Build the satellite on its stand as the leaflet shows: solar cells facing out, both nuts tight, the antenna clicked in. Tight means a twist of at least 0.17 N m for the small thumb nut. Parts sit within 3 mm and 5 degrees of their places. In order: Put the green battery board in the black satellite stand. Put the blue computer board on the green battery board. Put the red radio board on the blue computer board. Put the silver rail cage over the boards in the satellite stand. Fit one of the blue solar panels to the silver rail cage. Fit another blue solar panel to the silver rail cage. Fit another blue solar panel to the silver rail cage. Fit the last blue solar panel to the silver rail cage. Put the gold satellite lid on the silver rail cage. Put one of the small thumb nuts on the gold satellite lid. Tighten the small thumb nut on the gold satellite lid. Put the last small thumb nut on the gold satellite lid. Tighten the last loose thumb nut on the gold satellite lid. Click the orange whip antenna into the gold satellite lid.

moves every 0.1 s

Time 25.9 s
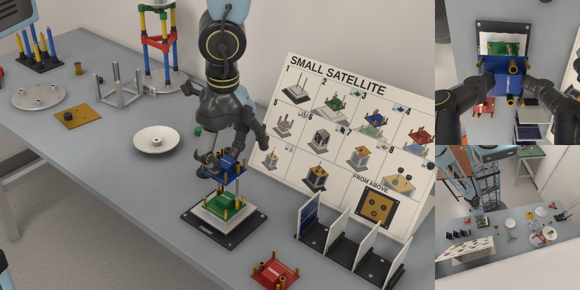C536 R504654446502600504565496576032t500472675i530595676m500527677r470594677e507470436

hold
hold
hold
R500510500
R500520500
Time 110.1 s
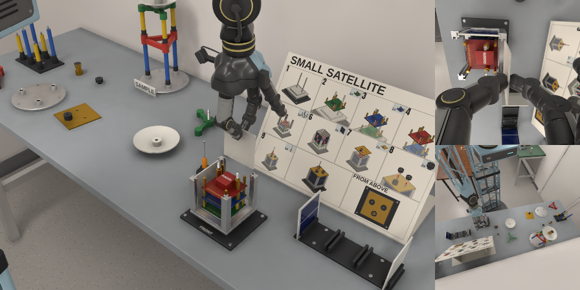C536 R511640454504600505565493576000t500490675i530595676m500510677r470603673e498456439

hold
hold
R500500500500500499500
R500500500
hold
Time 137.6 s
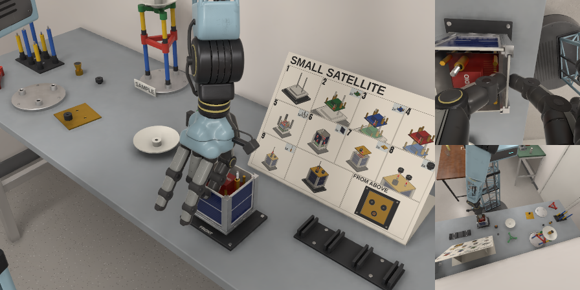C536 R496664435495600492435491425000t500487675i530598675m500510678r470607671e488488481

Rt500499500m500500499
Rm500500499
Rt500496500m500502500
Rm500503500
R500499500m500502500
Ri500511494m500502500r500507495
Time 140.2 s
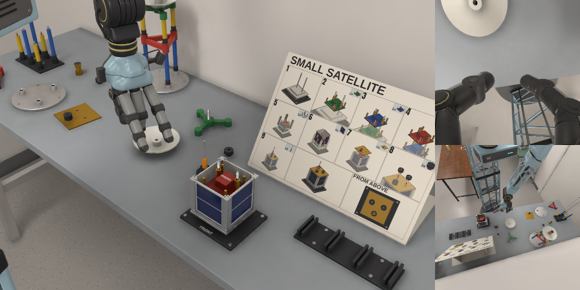C536 R447658487498600497564498423035t500470676i530624657m500528678r470622659e420479516

R461510539502470500500
R462510540502470500500
R463510540502470500500
R464509540501470500500
R464509541501470499500
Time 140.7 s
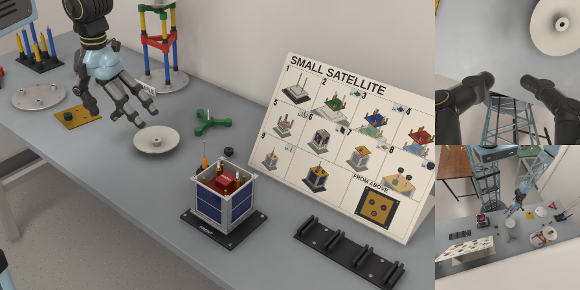C536 R426663507499600498595500468035t500470676i530624657m500528678r470622659e394483519

R464509541502470499500
R462509540502469499500
R462509540501469500500e478505499
R463510540501470499500e483505499
R465510540501470499500e479509499
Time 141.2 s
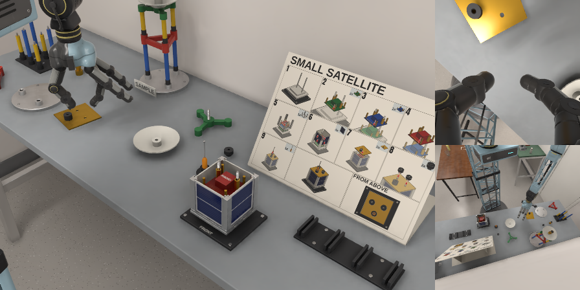C536 R407668528501600500597499523035t500470676i530624657m500528678r470622659e379486519

R463510539501470499500
R465515536501473499500e469520499
R470523531501477499500
R482527520501485500500
R492526510501493500500
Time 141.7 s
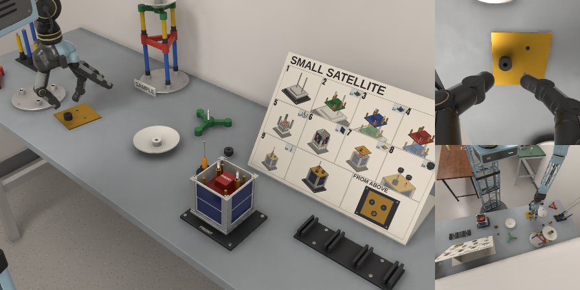C536 R391678544502600501577497563035t500470676i530624657m500528678r470622659e364498518

R499516503
R500506500
hold
hold
hold
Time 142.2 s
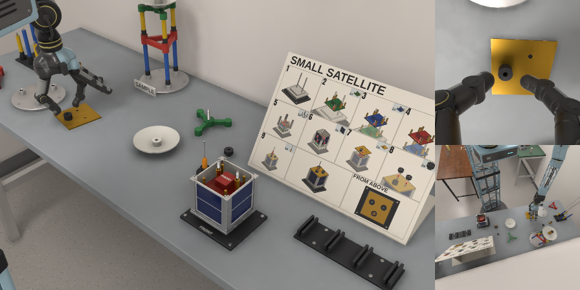C536 R390682545502600502577497564035t500470676i530624657m500528678r470622659e366502519

hold
R500508500t500501500m500499500r500502498
R500516499t500502500i500500501m500498500
R500516498t500505498i500498502m500493498r500500499
R500510500t500501500i500500501m500500501r500503497
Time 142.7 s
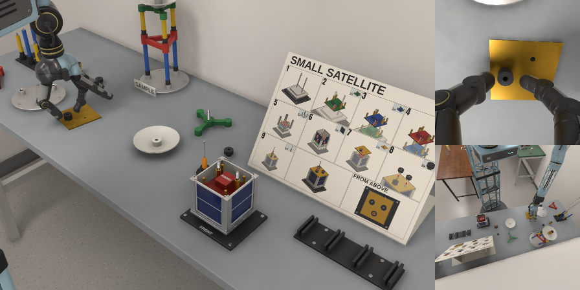C536 R390687545502600502577497564032t500471676i530625656m500526677r470621660e367506520

R500505500m500501500r500505496
Ri500504496m500503501r500503497
R500500500i500504496m500501500r500505496
Rt500501500i500503497m500499500r500502498
Rt500505500m500496500
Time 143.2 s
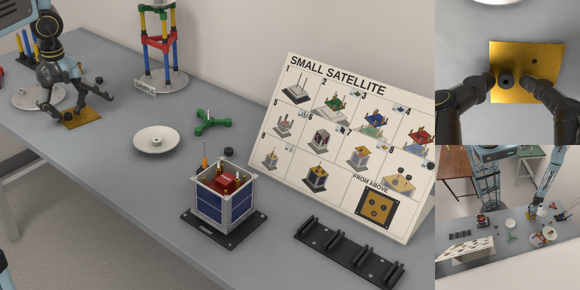C536 R390688545502600502577497564032t500471676i530622660m500527678r470624658e368507520

hold
Ri500503497m500496500
Rt500499500m500496500
Rt500499500m500496500
Rm500496500
Rt500501500m500499500
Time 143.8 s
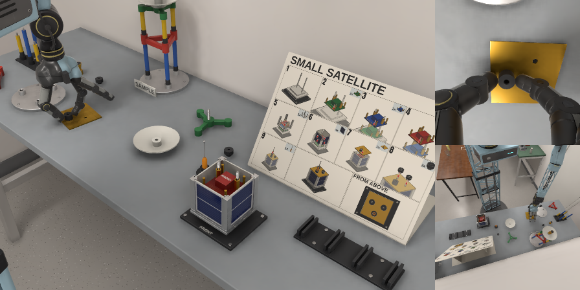C536 R390688545502600502577497564023t500474676i530621660m500520678r470625657e368507520

Rt500508498i500502498m500490497r500497503
Rt500515495i500498501m500480492r500493506
Rt500519492i500495504m500473487
R500499500t500518493i500493505r500492506
R500497500t500519493i500495504m500473487r500492506
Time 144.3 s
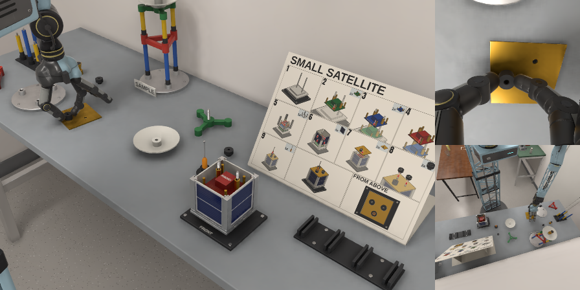C536 R390688545502600502577497564018t500477675i530611668m500518677r470617664e368507520

R500494500i500497502r500492506
R500491500i500499500r500492505
R500488500t500518493r500492505
R500487499i500501499r500492505
R500491499r500492505
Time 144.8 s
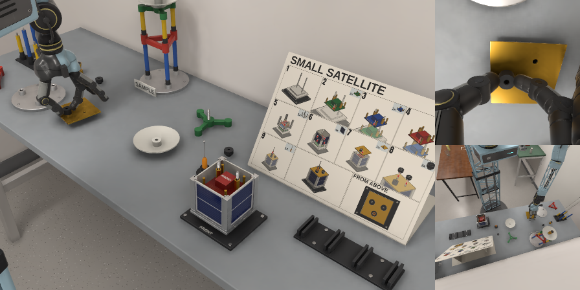C536 R390683545502600502577497564018t500477675i530603673m500518677r470605671e368503520

Rr500492504
R501499500
hold
Rr500496502
hold
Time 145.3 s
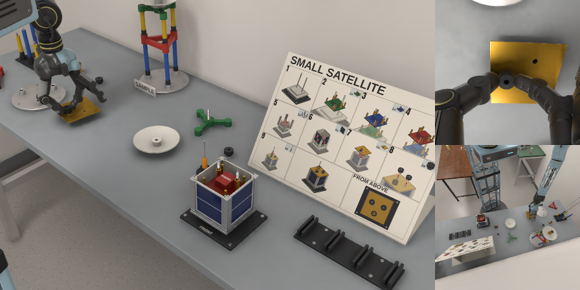C536 R390682545502600502577497564018t500477675i530603673m500518677r470597675e367502519

R500498499
R501486498e493488496
R505473495e498476495
R514468486e518465497
R526471476500499500500e531467499
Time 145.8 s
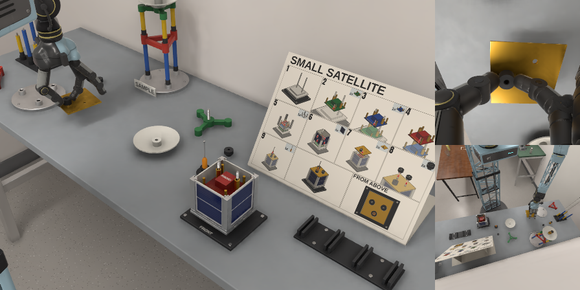C536 R394672541503600503577496564018t500477675i530603673m500518677r470595677e370493518

R531480471e525477499
R529487471499499500500e502490498
R527492470499498500500e488499498
R531491466e486502498
R538490462500498500500e491503499
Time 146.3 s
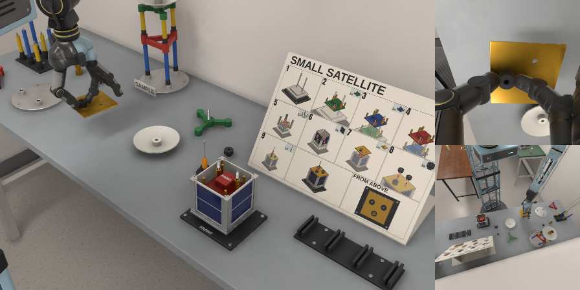C536 R410666525502600502575497566018t500477675i530603673m500518677r470595677e372487517

R540488461
R539488461500499499500
R539489461500498499500
R540490461
R540489461499499500500
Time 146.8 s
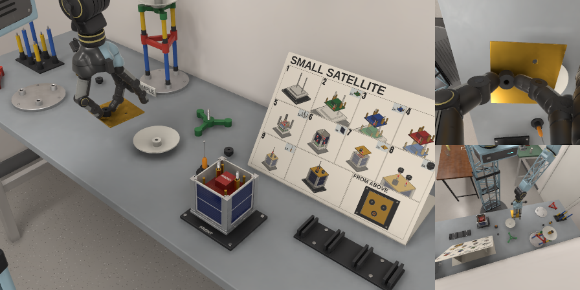C536 R431660505502600503573496569018t500477675i530603673m500518677r470595677e372491518

R539488461499499500500
R539489461500498500500
R538490461500498499500
R538489461
R539489461499499500500
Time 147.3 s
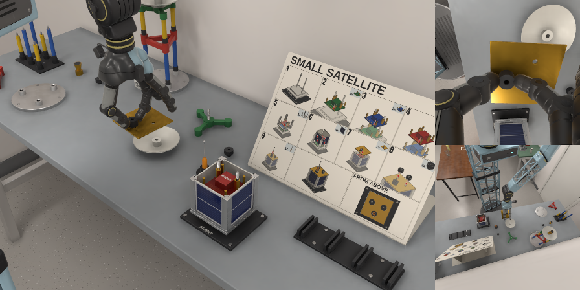C536 R452654485502600503571496571018t500477675i530603673m500518677r470595677e384496522

R540489461500498500500
R540489461500498500500
R538489461
R538488462500499500500
R539488462500498500500
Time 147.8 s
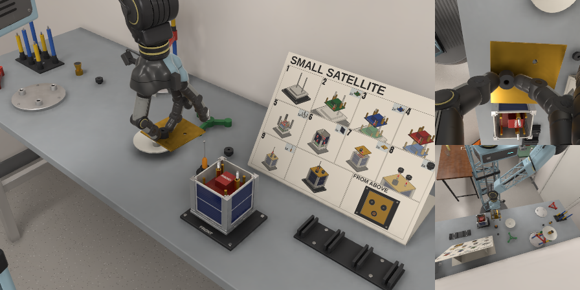C536 R472648465502600503568497573018t500477675i530603673m500518677r470595677e405503523

R539489462
R539489461499498500500
R539490461e547513492
R539492461500498499500e547515490
R536498464e545517489
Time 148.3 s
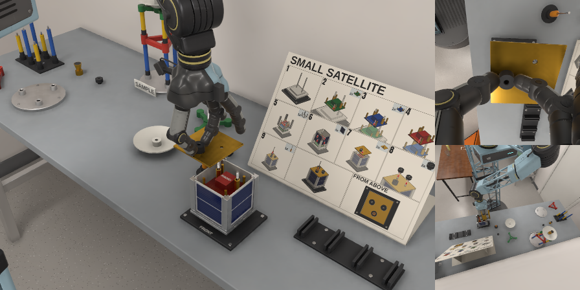C536 R493643446502600503566497575018t500477675i530603673m500518677r470595677e430509520

R527511473
R516521484
R507519493
R502510498
R500504499
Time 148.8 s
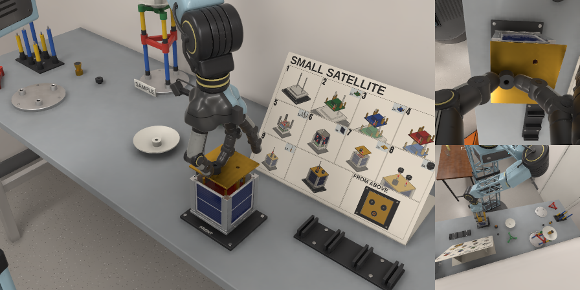C536 R499651439502600503566497575018t500477675i530603673m500518677r470595677e442518517

hold
R500500501500499500500
hold
R500499500
hold
R500500500
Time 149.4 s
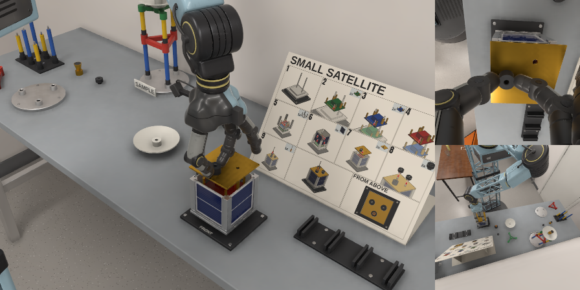C536 R499651439502600503565497576018t500477675i530603673m500518677r470595677e442518517

R499504500
R499509500
R500511500
R500510500
hold
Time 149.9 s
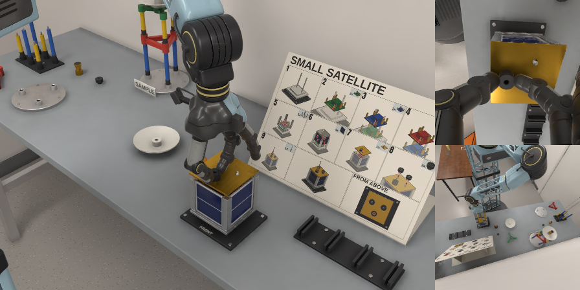C536 R499655439502600503565497576018t500477675i530603673m500518677r470595677e443521517

hold
hold
R500500500
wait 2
R500502500500499499500
R500505500
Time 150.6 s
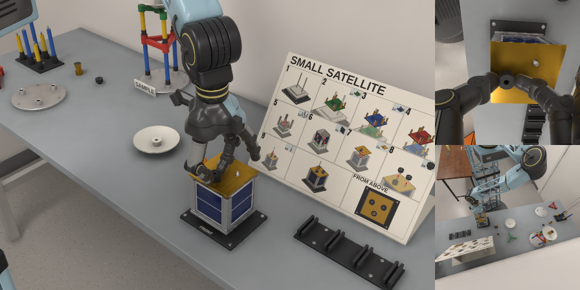C536 R499656439503600503564496576018t500477675i530603673m500518677r470595677e443522517

R500506500
R500504500
R500502500
R500501500
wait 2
Rt500509497i500502499m500486495
